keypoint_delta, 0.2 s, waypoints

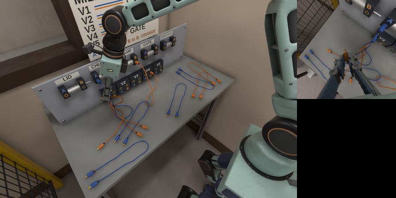R -179 407 418, -33 94 -3, -6 1 100, 12. Camera 1420, -3 72 69, 100 4 0

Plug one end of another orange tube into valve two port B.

R543501538493499530503499507
